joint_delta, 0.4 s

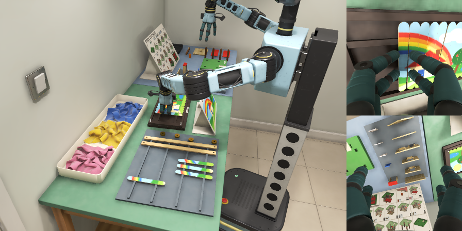R joints 91 48 -65 91 -89 116 134, 495 -253 321, 0 0 -100, 0 100 0, 112, tips 19 -66 131, 19 66 131, -19 66 131, -19 -66 131. L joints 80 54 -101 94 -89 57 -32, 507 211 46, 9 -26 -96, 32 -91 28, 14, tips 19 16 131, 19 -15 131, -19 -15 131, -19 15 131. Torso joints 708. Base. Camera -69 1231 798, 39 -74 -56, -88 -48 2

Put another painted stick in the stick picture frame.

R500500500501500500501500 L526599502597491537499501t500500500i500500500m500499500r500500500 B500500500
